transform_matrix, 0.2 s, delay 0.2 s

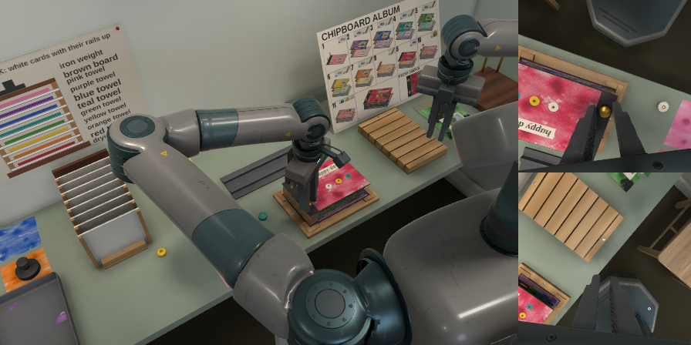R 492 -252 166, -1 1 -100, -74 -67 0, 16. L 482 87 77, 0 0 -100, -63 78 0, 26. Camera -182 380 966, 66 -18 -73, -33 -94 -7
right matrix: 0.668 -0.744 -0.006 0.492 -0.744 -0.668 0.007 -0.252 -0.010 0.000 -1.000 0.166; gripper: 0.016
left matrix: -0.779 -0.627 -0.002 0.482 -0.627 0.779 -0.001 0.087 0.002 0.000 -1.000 0.077; gripper: 0.026

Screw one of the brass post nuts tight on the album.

right matrix: 0.668 -0.744 -0.006 0.492 -0.744 -0.668 0.007 -0.252 -0.009 0.000 -1.000 0.166
left matrix: -0.386 -0.923 -0.002 0.482 -0.923 0.386 -0.002 0.086 0.003 0.001 -1.000 0.077; gripper: 0.010
